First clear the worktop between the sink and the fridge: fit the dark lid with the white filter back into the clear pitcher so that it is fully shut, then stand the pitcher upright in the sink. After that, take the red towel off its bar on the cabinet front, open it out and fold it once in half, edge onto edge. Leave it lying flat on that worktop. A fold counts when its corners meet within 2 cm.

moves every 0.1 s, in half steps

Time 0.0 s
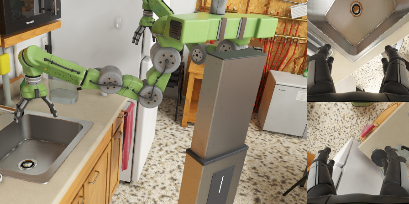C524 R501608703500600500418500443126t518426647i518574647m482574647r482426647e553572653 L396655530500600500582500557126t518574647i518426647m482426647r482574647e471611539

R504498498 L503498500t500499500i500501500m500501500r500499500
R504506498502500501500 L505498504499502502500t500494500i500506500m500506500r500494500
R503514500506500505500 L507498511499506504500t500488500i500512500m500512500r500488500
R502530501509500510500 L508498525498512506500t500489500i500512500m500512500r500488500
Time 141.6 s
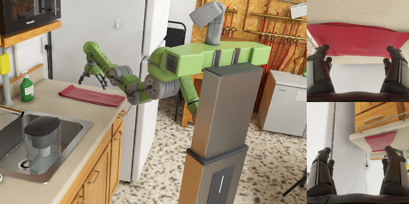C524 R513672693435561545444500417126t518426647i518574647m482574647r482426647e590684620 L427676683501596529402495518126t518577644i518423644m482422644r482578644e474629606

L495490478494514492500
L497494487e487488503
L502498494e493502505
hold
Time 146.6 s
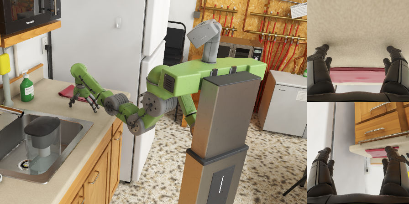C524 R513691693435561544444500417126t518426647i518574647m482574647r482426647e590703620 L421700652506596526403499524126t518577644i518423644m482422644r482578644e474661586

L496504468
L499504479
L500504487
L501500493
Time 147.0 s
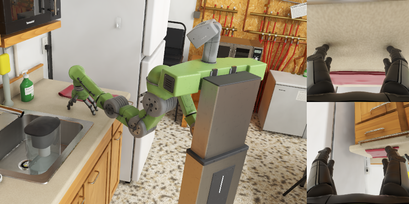C524 R513691693435561544444500417126t518426647i518574647m482574647r482426647e590703620 L419701645506596526403500524126t518577644i518423644m482422644r482578644e474663583

hold
hold
L503498500
L505490509
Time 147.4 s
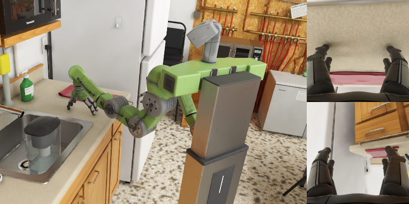C524 R513691693435561545443500417126t518426647i518574647m482574647r482426647e590703620 L419701645506596526403500524126t518577644i518423644m482422644r482578644e474662583

L506478524
L511468543
L514464561
L517474577
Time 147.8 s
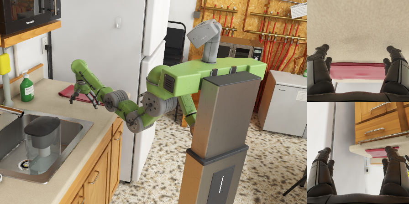C524 R513691693435561545443500418126t518426647i518574647m482574647r482426647e590703620 L421695656506597525403500524126t518577644i518423644m482422644r482578644e473657589

L519484583
L521492588
L521496588
L519500581
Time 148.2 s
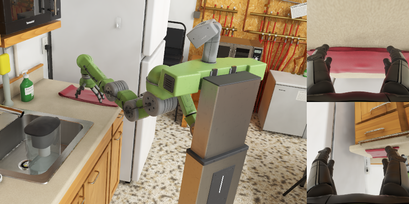C524 R513691693435561545443500418126t518426647i518574647m482574647r482426647e590704620 L425694675507597524403501524126t518577644i518423644m482422644r482578644e472649602

L516506568
L511514546
L508520525
L504520508
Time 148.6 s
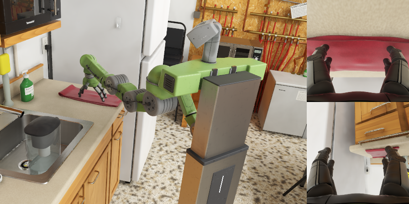C524 R513691693435561545443500418126t518426647i518574647m482574647r482426647e590704620 L427697684507597525403500524126t518577644i518423644m482422644r482578644e471643608

L502518501
L501512498
L503506497
L502504494
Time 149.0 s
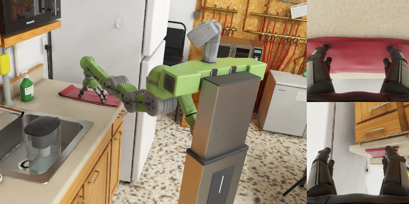C524 R513691693435561545443500418126t518426647i518574647m482574647r482426647e590703620 L427699684506596526403500524126t518577644i518422644m482422644r482578644e472645608

L502504491
L500502487t500501501
L498502483
L498502483
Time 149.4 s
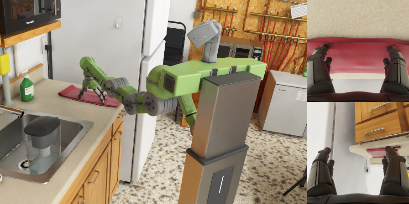C524 R513691693435561544443500417126t518426647i518574647m482574647r482426647e590703620 L426699683506596526403500524126t518578645i518422644m482422644r482578644e472647607

L500502487t501500500i500499500
hold
L502504494
hold
hold
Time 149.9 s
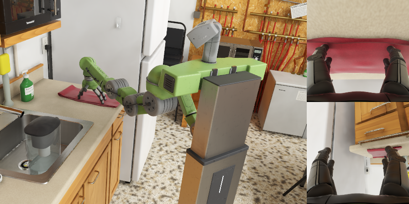C524 R513691693435561544444500417126t518426647i518574647m482574647r482426647e590703620 L426699682506596526403500524126t518578645i518422645m482422644r482578644e472648606

L501504490t501500500
L500504484
L496502473
L495504462
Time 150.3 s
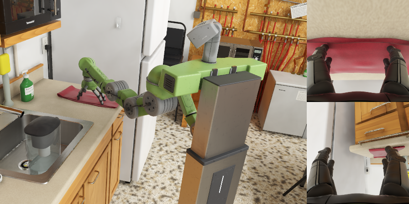C524 R513691693435561544444500417126t518426647i518574647m482574647r482426647e590703620 L426699678506596526403499524126t518578645i518422644m482422644r482578644e472650605

L493504450
L492504441
L492504438
L489504439t501500499
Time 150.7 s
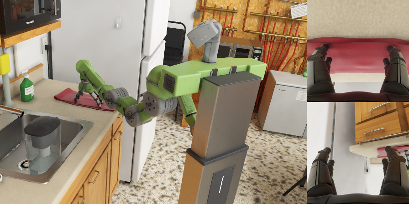C524 R513691693435561544444500417126t518426647i518574647m482574647r482426647e590703620 L424699667506596526403499524126t519578645i518422644m482422644r482578644e473657598

L489504439
L489504439
L490504440
L491502443
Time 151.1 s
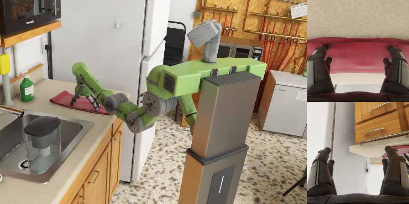C524 R513691693435561544444500417126t518426647i518574647m482574647r482426647e590703620 L421700656506596526403499524126t519578644i518421644m482422644r482578644e473662590

L493502455i500501500
L495502465
L496500476t500500501
L499496486
